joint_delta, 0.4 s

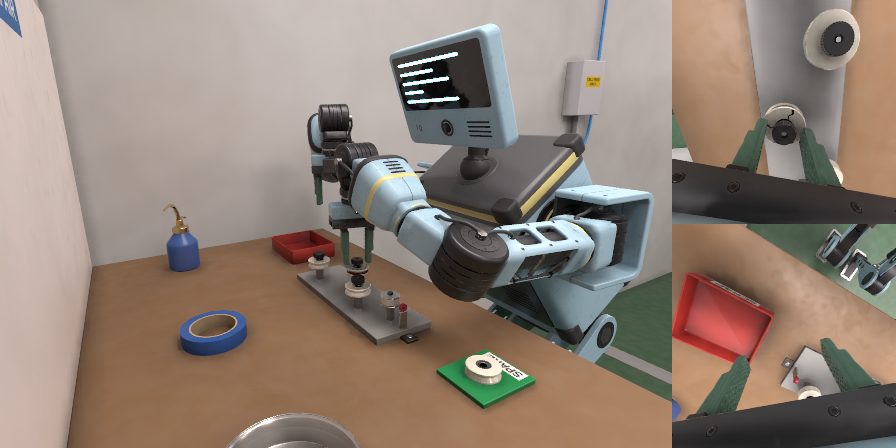R joints 145 45 -69 112 -63 115 -150, 425 -214 1012, 0 0 -100, -71 70 0, 80. L joints 127 8 -64 93 92 -116 -17, 473 -2 931, 0 -1 -100, 97 -23 0, 38. Torso joints 251. Base. Camera 843 721 1223, -39 -88 -26, -91 41 -3

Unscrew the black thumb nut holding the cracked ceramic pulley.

L500500500499499500483496 B500500500
